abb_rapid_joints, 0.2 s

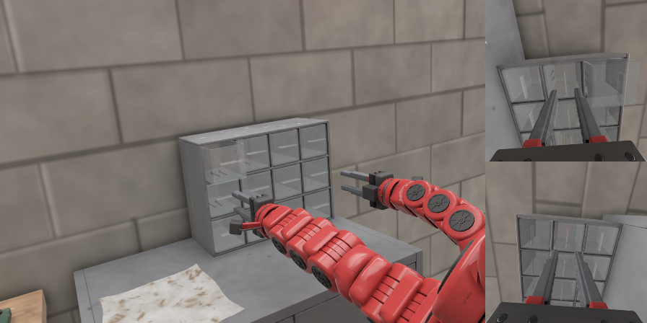R joints 17 4 -15 25 16 -10 -133, 764 -194 156, 100 0 0, 0 0 -100, 27. L joints 16 8 -22 19 -16 -4 -113, 815 95 155, 100 0 0, 0 0 100, 29. Torso joints 732. Camera 29 454 443, 88 -43 -21, -46 -88 -10
T_ROB_R: MoveAbsJ [16.9,4.4,-15.0,25.0,16.2,-10.2,-133.5], vmax, fine, tool0;
T_ROB_R: g_MoveTo 27.0;
T_ROB_L: MoveAbsJ [15.8,7.5,-21.7,18.6,-16.4,-3.9,-113.4], vmax, fine, tool0;
T_ROB_L: g_MoveTo 28.5;
Set_torso [732.1];

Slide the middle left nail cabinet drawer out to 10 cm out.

T_ROB_R: MoveAbsJ [16.9,4.4,-15.0,25.0,16.3,-10.2,-133.5], vmax, fine, tool0;
T_ROB_L: MoveAbsJ [26.9,8.6,-26.6,14.5,-27.0,-1.6,-109.2], vmax, fine, tool0;
